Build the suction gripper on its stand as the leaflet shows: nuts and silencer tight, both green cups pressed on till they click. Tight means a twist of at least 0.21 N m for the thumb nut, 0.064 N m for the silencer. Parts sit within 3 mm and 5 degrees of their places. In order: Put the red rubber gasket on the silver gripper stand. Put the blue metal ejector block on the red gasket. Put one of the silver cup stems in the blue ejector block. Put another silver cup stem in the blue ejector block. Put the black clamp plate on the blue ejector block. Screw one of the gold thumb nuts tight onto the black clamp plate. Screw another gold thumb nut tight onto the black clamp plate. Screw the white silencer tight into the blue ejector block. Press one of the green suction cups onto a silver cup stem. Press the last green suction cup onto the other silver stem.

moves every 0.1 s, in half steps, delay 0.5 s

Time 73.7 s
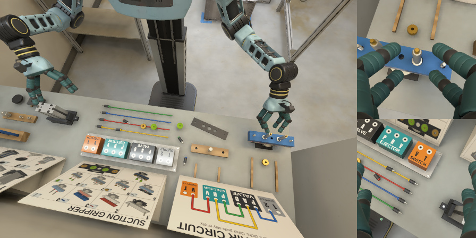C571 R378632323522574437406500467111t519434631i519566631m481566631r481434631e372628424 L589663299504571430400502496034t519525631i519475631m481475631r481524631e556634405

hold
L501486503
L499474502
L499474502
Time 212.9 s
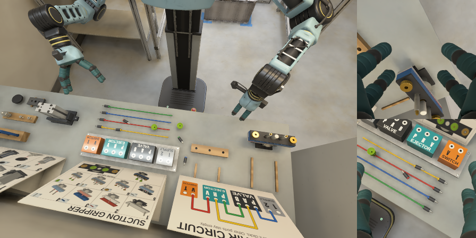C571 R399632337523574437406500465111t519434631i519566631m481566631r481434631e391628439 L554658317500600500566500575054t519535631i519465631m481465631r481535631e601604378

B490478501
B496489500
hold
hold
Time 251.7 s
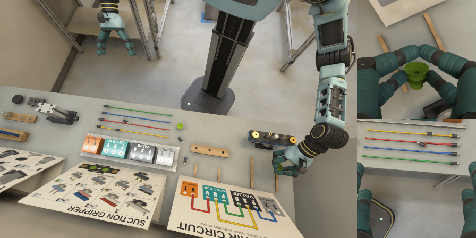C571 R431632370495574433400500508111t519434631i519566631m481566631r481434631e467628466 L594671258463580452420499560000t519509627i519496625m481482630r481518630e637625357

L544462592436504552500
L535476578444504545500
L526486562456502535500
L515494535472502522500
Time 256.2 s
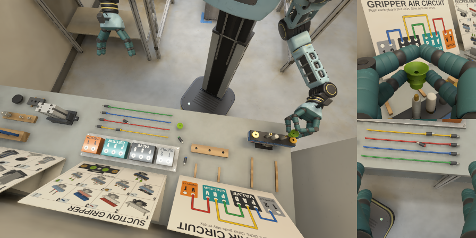C571 R431632370495574433400500508111t519434631i519566631m481566631r481434631e467628465 L605654288433499425425501567000t519509627i519496625m481482630r481518630e617633397

L500508500
L500506500
hold
Lt500496499i500506498m500522491r500478491
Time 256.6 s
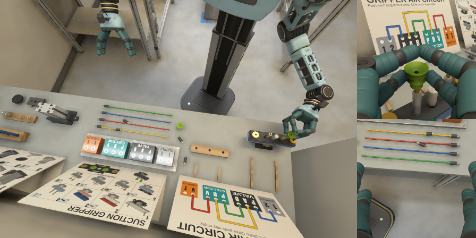C571 R431632370495574433400500508111t519434631i519566631m481566631r481434631e467628465 L606658287434499425425501566000t519509627i519496625m481482630r481518630e616634395

hold
hold
hold
Li500505498m500522491r500478491
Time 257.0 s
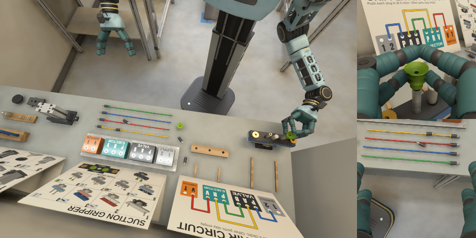C571 R431632370495574433400500508111t519434631i519566631m481566631r481434631e467628465 L605659287433499425425501567000t519508627i519497625m481483630r481516630e616634395

Lt500496499i500504498m500521491r500478491
L502500501t500497499i500503498m500520492r500480492
L502504501m500519492
L502506501t500498499i500502499m500519493r500481493
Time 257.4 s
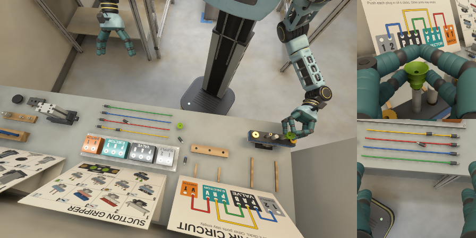C571 R431632370495574433400500508111t519434631i519566631m481566631r481434631e467628465 L605659287434499425425501566000t519508628i519496626m481482631r481518631e616634395

L500508500m500518493
L500508500r500482493
L500508500t500499499i500502499m500517493
L502508501
Lt500499500
Lt500498500m500518493r500481493
Lt500497499i500503498m500519492r500480492
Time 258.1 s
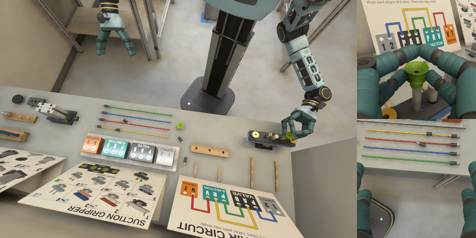C571 R431632370495574433400500508111t519434631i519566631m481566631r481434631e467628465 L605660287433499425425501566000t519509628i519496626m481482631r481518631e616634394

Li500503499
Lt500498499i500502499m500518493r500481493
Li500501500m500517494r500482494
L500500500t500499500
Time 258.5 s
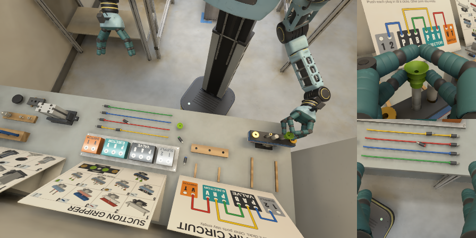C571 R431632371495574433400500508111t519434631i519566631m481566631r481434631e467628465 L605661288433498425425501567000t519509628i519496626m481482631r481518631e615634394

L500494500
Lm500516494r500483494
Lt500499500i500501500r500484494
Lt500500499i500499500m500515495r500485494
Lt500501500i500499501m500514495r500486495
Li500498500m500513495r500487495
Lt500499500i500501500m500515495r500485494
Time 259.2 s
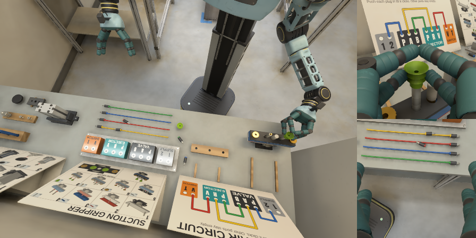C571 R431632370495574433400500508111t519434631i519566631m481566631r481434631e467628465 L605660288433499425425501566000t519509628i519495626m481482631r481518631e615634395

Lt500501500i500498500m500512495r500487495
L500498500t500508502i500490503m500503498r500497498
Lt500517503i500480504m500493500r500507500
Lt500518503i500479504m500489501r500511500
L502500501m500488500r500511500
Lm500493500r500507500
L509494509t500502500r500503500
L520482522
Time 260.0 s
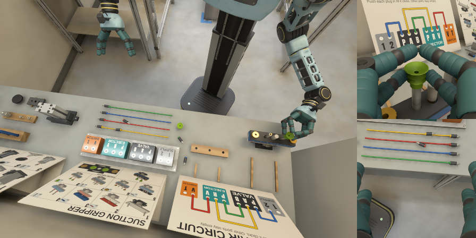C571 R431632370495574433400500508111t519434631i519566631m481566631r481434631e467628465 L605660287433499425425501567014t519517630i519486629m481481631r481520631e615634395

L531468535
L535456540
L531452535499500502500
L521454525
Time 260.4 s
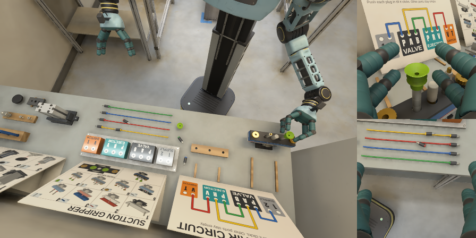C571 R431632370495574433400500508111t519434631i519566631m481566631r481434631e467628465 L606660288433499425425501566041t519529631i519472631m481471631r481529631e616634395

L511464513
hold
hold
hold
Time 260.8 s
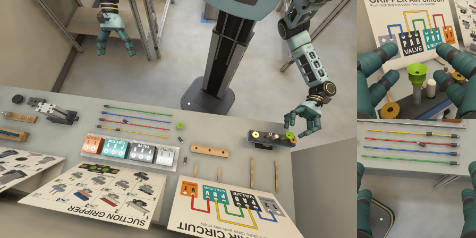C571 R431632370495574433400500508111t519434631i519566631m481566631r481434631e467628465 L610655293434499425425501566042t519529631i519471631m481471631r481529631e617631400

hold
hold
hold
hold
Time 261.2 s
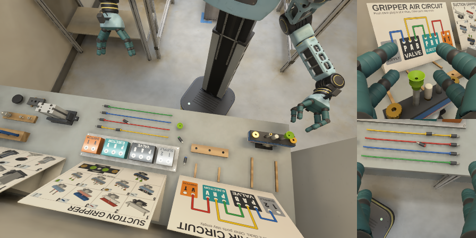C571 R431632370495574433400500508111t519434631i519566631m481566631r481434631e467628465 L612649295434499425425501566042t519529631i519471631m481471631r481529631e618630403

L501500498
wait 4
B500495503
B501487509
B502477516
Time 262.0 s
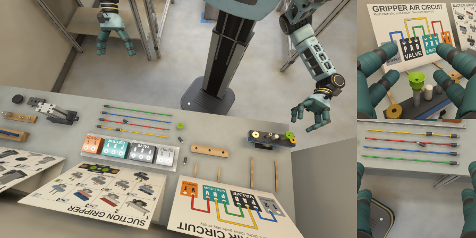C571 R431632370495574433400500508111t519434631i519566631m481566631r481434631e467628465 L612649295434498425425501566042t519529631i519471631m481471631r481529631e618630402

B502468522
B503459527
B504452532
B505446537
B506441540
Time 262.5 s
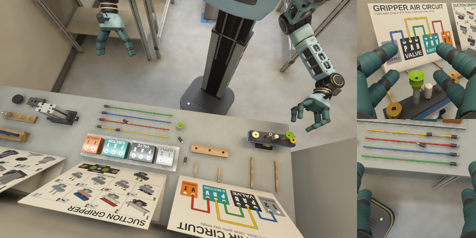C571 R430631369495574433400500506111t519434631i519566631m481566631r481434631e461628466 L612650297435498424424500565042t519529631i519471631m481471631r481529631e614630406

B506437542
B506435544
B506434545
B506435544
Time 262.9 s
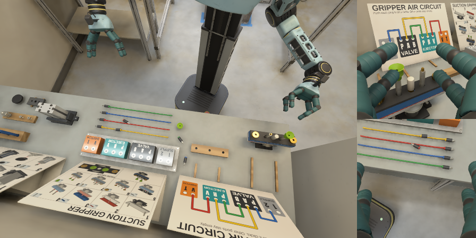C571 R416632368502574433400500496111t519434631i519566631m481566631r481434631e440628466 L605649314443498418418501557042t519529631i519471631m481471631r481529631e598630421

B506438542
B506442540
B505447536
B504453532
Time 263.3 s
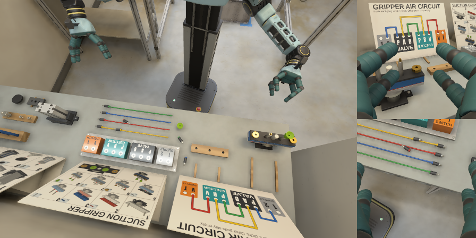C571 R399632363511574434401500484111t519434631i519566631m481566631r481434631e411628464 L593649334454498411411501546042t519529631i519471631m481471631r481529631e573630439

B503460527
B502469521
B501478515
B501488508
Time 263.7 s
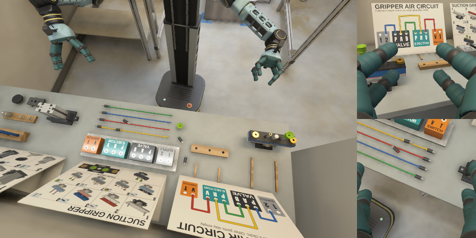C571 R386632357518574435404500473111t519434631i519566631m481566631r481434631e384628458 L582649349464498407407501536042t519529631i519471631m481471631r481529631e548630453

hold
hold
hold
hold
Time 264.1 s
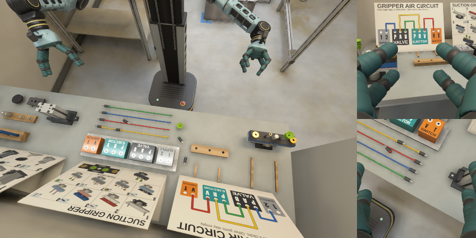C571 R377632353523574437406500466111t519434631i519566631m481566631r481434631e370628454 L573649359470498404404501529042t519529631i519471631m481471631r481529631e534630459

hold
hold
hold
hold
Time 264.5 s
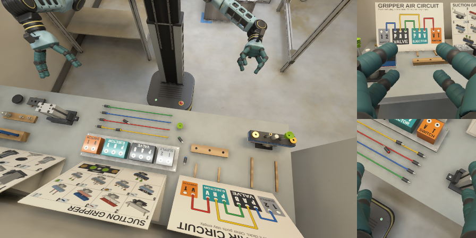C571 R377632352523574437406500465111t519434631i519566631m481566631r481434631e369628453 L573649359471498404404501529042t519529631i519471631m481471631r481529631e533630459

L482510488505504498500
L457520475514506496500
L426532456523512492500
L405542444531514489500
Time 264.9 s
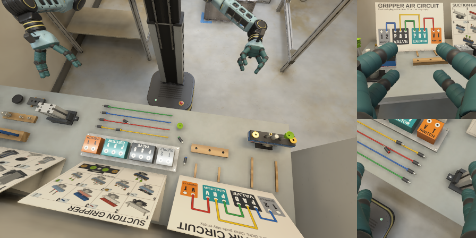C571 R376632352523574437406500465111t519434631i519566631m481566631r481434631e369628453 L573649360471498404404501529042t519529631i519471631m481471631r481529631e533630459

L393548438533516489500
L387550435534516487500
L387550435535518485500
L387550435534518484500
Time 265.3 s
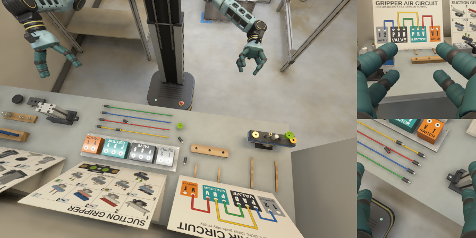C571 R377632352523574437406500465111t519434631i519566631m481566631r481434631e369628453 L569651357469503405405501531042t519529631i519471631m481471631r481529631e532630460

L387552435535518482500
L387550432535518482500
L387550432535518482500e520532425
L388550433533518481500e497540410
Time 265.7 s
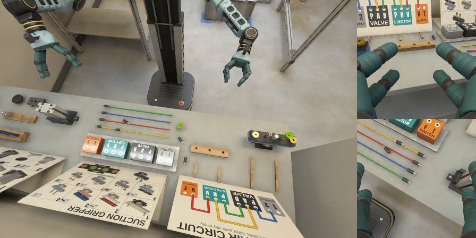C571 R377632352523574437406500465111t519434631i519566631m481566631r481434631e369628453 L548661345461525411409500540042t519529631i519471631m481471631r481529631e535630459

L388552433534518480500
L389550431533516477500
L389550431531516476500
L393546433530516478500
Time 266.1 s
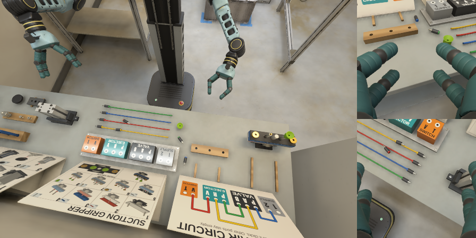C571 R377632352523574437406500465111t519434631i519566631m481566631r481434631e369628453 L531669335456543421413500549042t519529631i519471631m481471631r481529631e542633450

L410538444524514481500
L431528459519510485500
L460516478512506491500
hold
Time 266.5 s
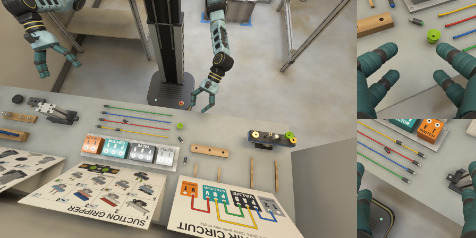C571 R377632352523574437406500465111t519434631i519566631m481566631r481434631e369628453 L512678323455561435418500557042t519529631i519471631m481471631r481529631e537640433

hold
hold
hold
hold
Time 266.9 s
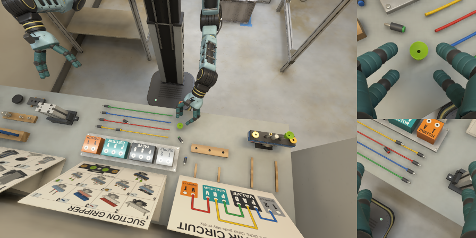C571 R376632352523574437406500465111t519434631i519566631m481566631r481434631e369628453 L497686313458575449423500563042t519529631i519471631m481471631r481529631e531641418

L497512489
L493524480
L488532475
L487532477
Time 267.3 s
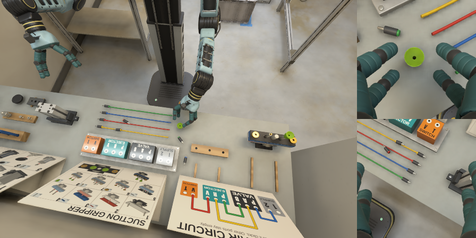C571 R377632352523574437406500465111t519434631i519566631m481566631r481434631e369628453 L496686313458576450423500564042t519529631i519471631m481471631r481529631e530641417

L486528479
L488524484
L492516489
hold
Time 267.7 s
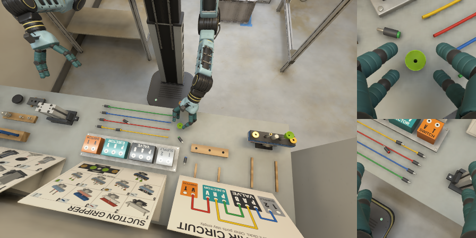C571 R377632352523574437406500465111t519434631i519566631m481566631r481434631e369628453 L495689311458576450423500564042t519529631i519471631m481471631r481529631e529641414

hold
hold
L499498502t500493500i500506500m500506500r500494500
Lt500487500i500512500m500512500r500488500
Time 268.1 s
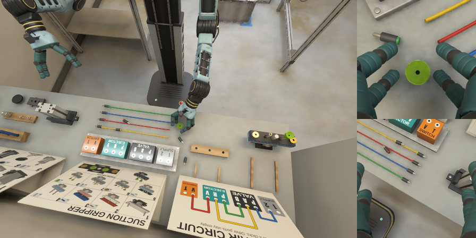C571 R376632352523574437406500465111t519434631i519566631m481566631r481434631e369628453 L492694307458576450423500564042t519529631i519471631m481471631r481529631e528641410

Lt500487500i500513500m500512500r500488500
Lt500494500i500506500m500511500r500489500
Lt500496500i500505500m500505500r500494500
Lt500497498i500504498m500504498r500495498
Lt500493497i500510496m500510496r500489495
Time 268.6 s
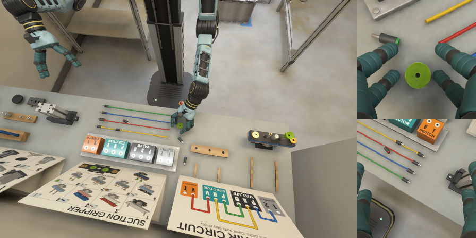C571 R377632352523574437406500465111t519434631i519566631m481566631r481434631e369628453 L492694307458576450423500564032t519524632i519476631m481475631r481525631e527641410

Lt500491496i500514494m500515494r500484493
Lt500492497i500513494m500517493r500483493
Lt500493497i500511495m500520492r500481492
Lt500496498i500506497m500519492
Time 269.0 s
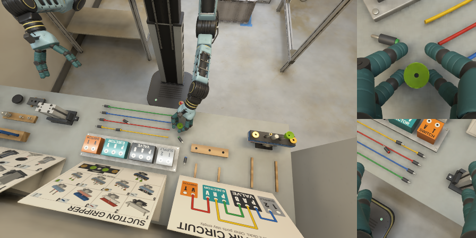C571 R376632352523574437406500465111t519434631i519566631m481566631r481434631e369628453 L492694307458576450423500564015t519515631i519484631m481481632r481519632e527641410

Lt500498499i500504498m500517493r500483493
L501494503t500499499i500502499m500515494r500485494
L501484503t500499500m500514495
L501470503t500499500i500502500
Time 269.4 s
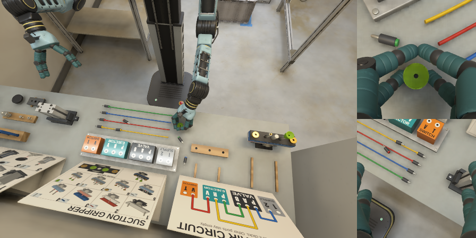C571 R376632352523574437406500465111t519434631i519566631m481566631r481434631e369628453 L492694307458576450423500564000t519507628i519495626m481482631r481518631e527641410

L502458501t500498500i500503499m500516494r500484494
L502454501t500498499
L502458501m500515494r500485494
L501468503t500499499i500501499m500514495r500486495
Lt500499500i500501500m500513496r500487495
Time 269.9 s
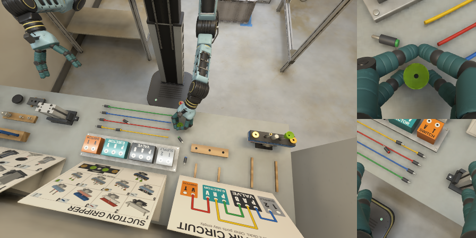C571 R377632352523574437406500465111t519434631i519566631m481566631r481434631e369628453 L492691307458576450423500564000t519508628i519495627m481482631r481518631e527641410

hold
Li500502499m500514495r500486495
Li500502499m500514495
Lt500500499i500501500m500513496r500487496
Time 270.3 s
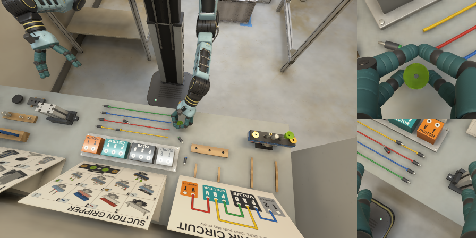C571 R376632352523574437406500465111t519434631i519566631m481566631r481434631e369628453 L492684307458576450423500564000t519508628i519495627m481482631r481518631e528641411

L504498500t500501500i500499500m500511496r500489496
L525490500500494500500
L553480499500486500500t500499500i500501499m500512495r500488495
L589470500498474499500t500498499i500503498m500515494r500485494
L614462500498466499500t500497499i500504498
L632456501498462499500
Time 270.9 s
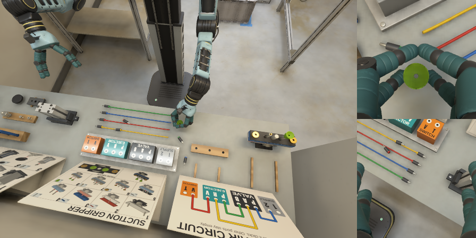C571 R376632352523574437406500465111t519434631i519566631m481566631r481434631e369628453 L492684307458576450423500564000t519509628i519494627m481481631r481518631e528641411

L636454501500460500500m500516494r500484494
L639454500500460500500
L637454499500460500500i500503499m500515494
L639454500500460500500i500502499r500485494
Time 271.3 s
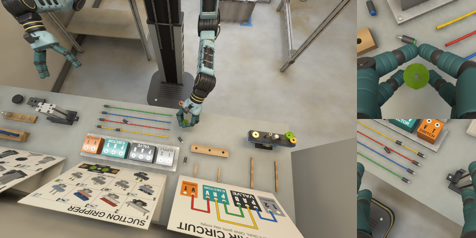C571 R377632352523574437406500465111t519434631i519566631m481566631r481434631e369628453 L507679307466575444414500552000t519508628i519495626m481482631r481518631e530641414

L639454500500460500500m500514495
L639454500498460499500t500499499
L640454498498460499500t500499500r500486495
L640454498498458499500i500502500
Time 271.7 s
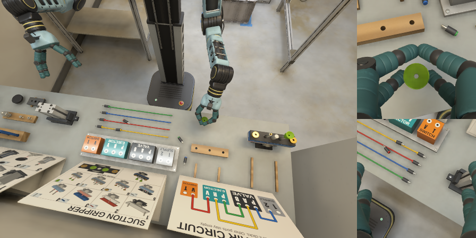C571 R377632352523574437406500465111t519434631i519566631m481566631r481434631e369628453 L527672307478575438406500534000t519508628i519495626m481482631r481518631e535641416

L638452497500458500500t500498499i500503499m500515494r500485494
L637452499501458498500t500498499m500515495
L634454500501460498500t500499499i500502499m500514495r500486495
L614462500501466498500i500501499m500513495
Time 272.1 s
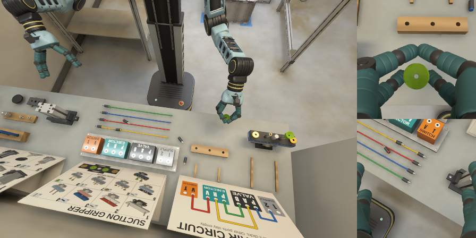C571 R377632352523574437406500465111t519434631i519566631m481566631r481434631e369628453 L554664306494575434400499509000t519508628i519495626m481482630r481518631e539640415

L589470500498474499500t500499500
L552480501498484499500i500502499m500514495r500485495
Lt500498499i500504498m500516494r500484494
Li500503499
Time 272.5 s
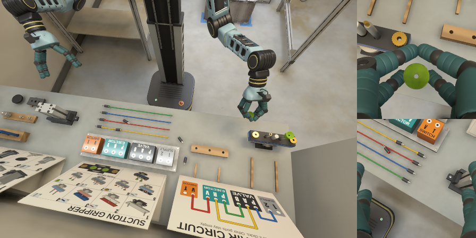C571 R377632352523574437406500465111t519434631i519566631m481566631r481434631e369628453 L574658306507575435401499488000t519508628i519495627m481482631r481518631e543638410

Li500502499m500514495r500485494
Lt500499500r500486495
Li500503499m500515494r500485494
L504502488t500498499m500516494r500484494
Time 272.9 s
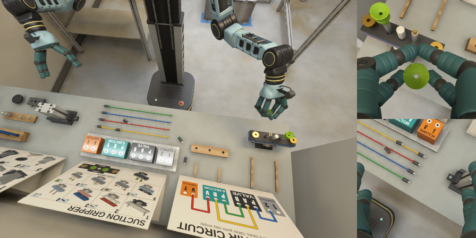C571 R377632352523574437406500465111t519434631i519566631m481566631r481434631e369628453 L586654306515575436403499477000t519508628i519495627m481482630r481518631e546637406

L508504464m500515495e514486469
L513504441t500498499i500502499r500485494
L516506432m500514495r500485495
L517506430500498500500
L515504433501498498500
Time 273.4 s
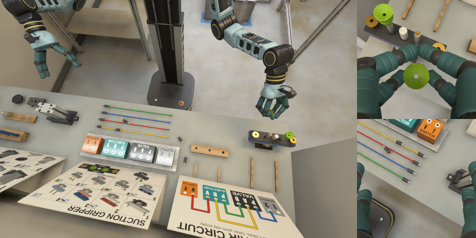C571 R377632352523574437406500465111t519434631i519566631m481566631r481434631e369628453 L586654305515575436403500477000t519508628i519495627m481482630r481518631e546637406

L512506448
L507510465
L504512484
hold
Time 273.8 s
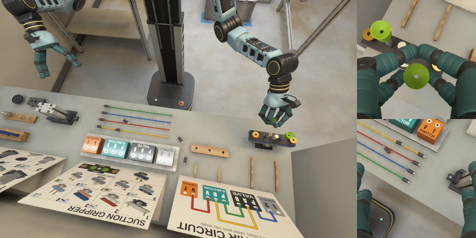C571 R377632352523574437406500465111t519434631i519566631m481566631r481434631e369628453 L588655294515575436403500477000t519508628i519495627m481482631r481518631e549633397

L500504500t500499500r500486495
Li500501499
L499500502
Li500501500
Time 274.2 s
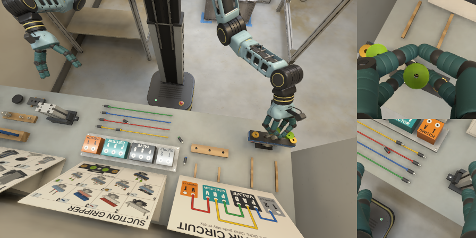C571 R377632352523574437406500465111t519434631i519566631m481566631r481434631e369628453 L590657287516576437403500476000t519508628i519495627m481482631r481518631e550629390

Lt500499500i500501500m500513496r500487495
hold
Lt500500499i500501500m500512496r500488496
L501496503t500501500i500499500m500512496
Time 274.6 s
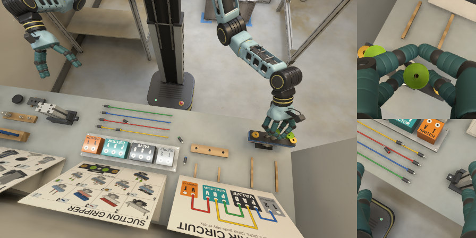C571 R377632352523574437406500465111t519434631i519566631m481566631r481434631e369628453 L590658287516575436403500476000t519508628i519494627m481482631r481518631e550629390

Lm500511496r500489496
Lt500499500i500501500m500513496r500487496
Lt500498499i500503499m500515495r500485495
Lt500497499r500485494
Lt500498500m500514495
Lt500499500i500501499m500513495r500486495
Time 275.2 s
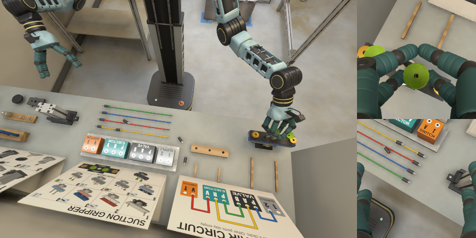C571 R377632352523574437406500465111t519434631i519566631m481566631r481434631e369628453 L590658287516575436403500476000t519509628i519494627m481481631r481518631e550629390

L496500503r500487496
L496502503t500506502i500491504m500504500r500496500
Lm500505500
L499504502r500494500
L499504502m500507500r500493499
L499506502t500501501m500508499r500492499
L499506502m500509499r500492498
